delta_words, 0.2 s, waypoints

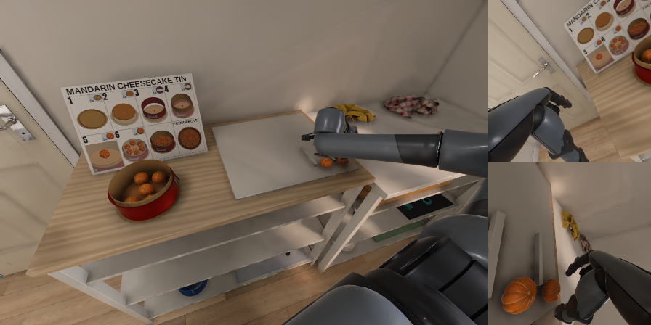R 374 452 542, 50 85 -18, 49 -11 87, 36, tips 17 10 124, 27 82 125, 6 44 75, -13 40 67. L -577 363 190, 0 100 0, 47 0 -88, 66, tips 17 11 123, 28 -100 125, 6 -44 75, -13 -40 67. Base. Head -28 43. Camera 517, 0 68 73, 100 0 0

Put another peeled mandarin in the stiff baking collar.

R down 21 tipaway 0 open 3t500498500i500501500m500500500r500500499 L right 0 open 1t500500500i501496499m500500500r500500500 B500500500 E500500
